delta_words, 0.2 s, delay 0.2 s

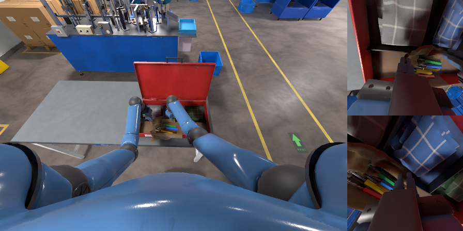R -12 818 485, -1 100 0, 70 1 71, 12. L -183 791 465, 26 97 3, 97 -26 -3, 4. Base. Head 0 58. Camera 1671, 0 85 53, 100 0 0

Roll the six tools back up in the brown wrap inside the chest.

R right 1 down 1 near 12 tipaway 0 L right 0 close 2 B500500500
